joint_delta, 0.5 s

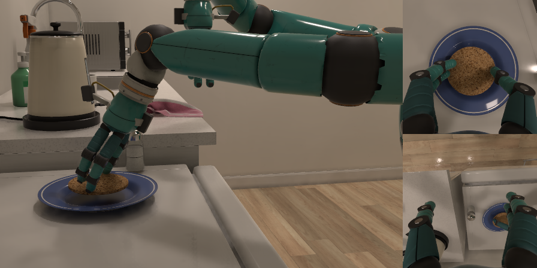R joints 115 64 -53 88 -81 115 144, 534 -207 195, 0 0 -100, 0 100 0, 126, tips 0 -75 146, 12 74 147, -12 74 147. L joints 117 20 -69 42 -110 72 -62, 734 -46 50, 44 -10 -89, -34 -94 -6, 69, tips 0 47 145, 12 -32 146, -12 -46 147. Torso joints 382. Camera 695 717 286, -18 -96 -22, -98 18 0

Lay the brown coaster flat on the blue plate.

L499491499486498493496485t500490499i500500500m500515499
